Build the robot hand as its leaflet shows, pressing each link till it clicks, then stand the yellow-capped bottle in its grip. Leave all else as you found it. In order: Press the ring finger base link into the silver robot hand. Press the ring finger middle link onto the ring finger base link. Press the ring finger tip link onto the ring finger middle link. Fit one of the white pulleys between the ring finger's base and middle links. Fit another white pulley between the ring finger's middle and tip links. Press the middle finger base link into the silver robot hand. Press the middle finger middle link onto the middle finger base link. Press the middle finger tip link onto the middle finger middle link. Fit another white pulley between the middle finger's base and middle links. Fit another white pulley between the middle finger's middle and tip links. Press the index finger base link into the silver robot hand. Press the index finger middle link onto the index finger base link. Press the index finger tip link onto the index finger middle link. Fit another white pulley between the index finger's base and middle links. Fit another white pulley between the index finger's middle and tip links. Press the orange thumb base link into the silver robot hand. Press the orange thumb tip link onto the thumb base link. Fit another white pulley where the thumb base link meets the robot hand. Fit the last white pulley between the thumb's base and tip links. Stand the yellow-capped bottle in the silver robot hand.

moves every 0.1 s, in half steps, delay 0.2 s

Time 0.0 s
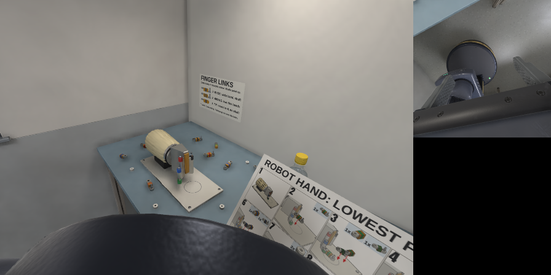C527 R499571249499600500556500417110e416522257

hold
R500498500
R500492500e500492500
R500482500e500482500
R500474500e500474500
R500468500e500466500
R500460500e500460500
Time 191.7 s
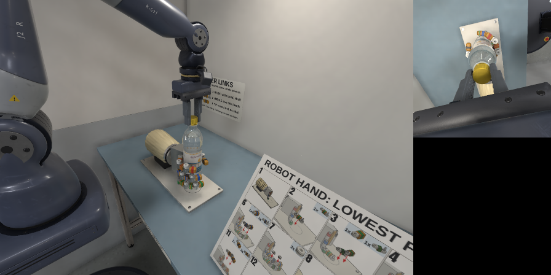C527 R490558387500600500431500428029e434452345

R499528498
R499522498
R499514498
R502508499
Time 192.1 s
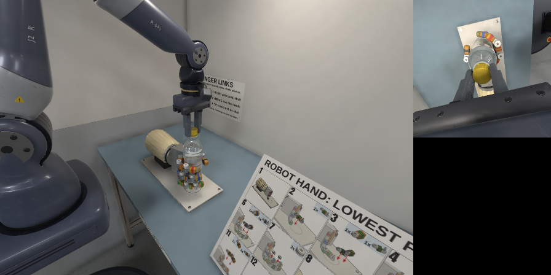C527 R490566387500600500431500428029e437454348

R500506497
R499504498
hold
hold
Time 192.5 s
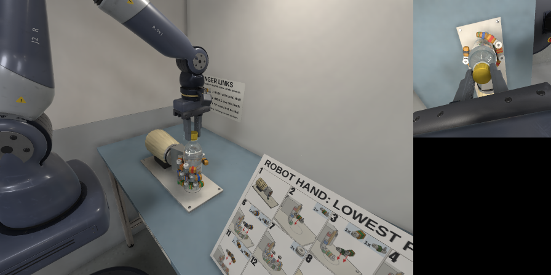C527 R490568387500600500431500428029e438454349

hold
R499496498
hold
hold
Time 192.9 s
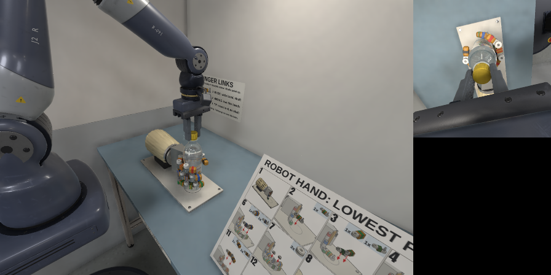C527 R490568387500600500431500428029e438454349

hold
R502500499500500500520
hold
hold
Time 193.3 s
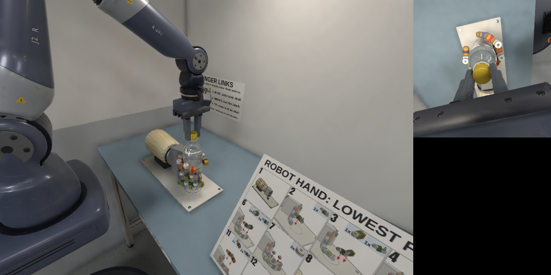C527 R490569387500600500431500428039e438455349

R499498498
R499492498
R499476498
R497458497502500499520
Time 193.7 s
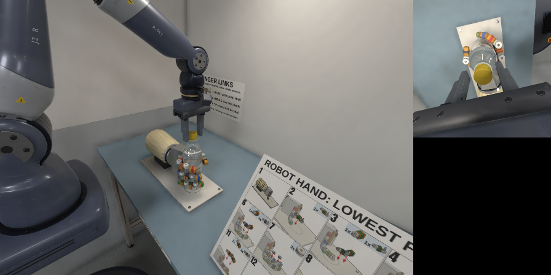C527 R490568387500600500431500428049e438454348

R493444495
R484436488
R469438477
R456448467
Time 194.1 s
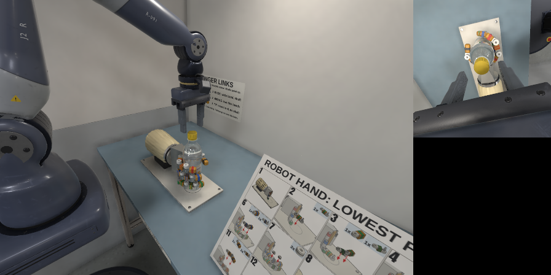C527 R489556386501600500431501428068e431451343

R445460461
R445472461
R456484467
R469492477
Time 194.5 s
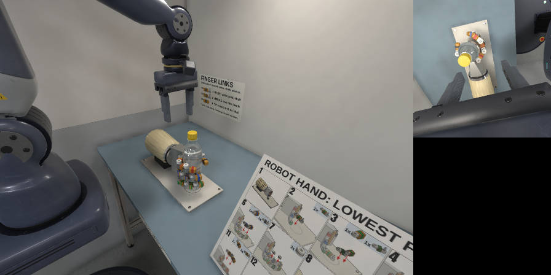C527 R478547378501600501431501428069e417448334

hold
R497500497
hold
hold
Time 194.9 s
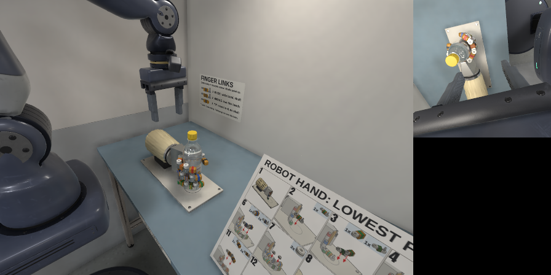C527 R474546375501600500431501428069e413448330

hold
hold
R503500497
R504500499
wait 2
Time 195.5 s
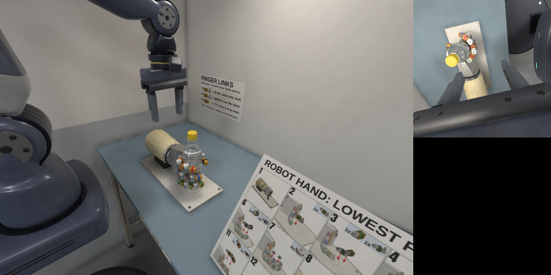C527 R474546375501600500431501428069e413448331

hold
hold
hold
hold
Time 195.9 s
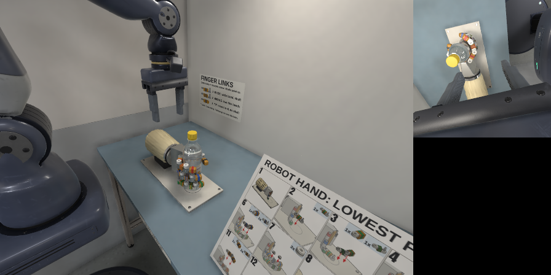C527 R475546375501600500431501428069e414448331

hold
hold
hold
hold
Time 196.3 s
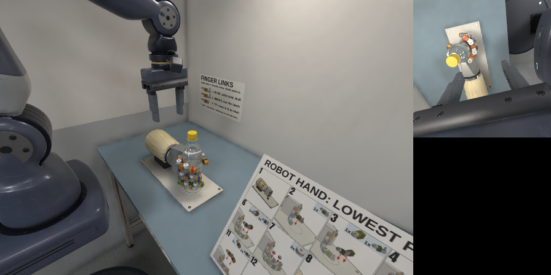C527 R475546375501600500431501428069e413448331

done
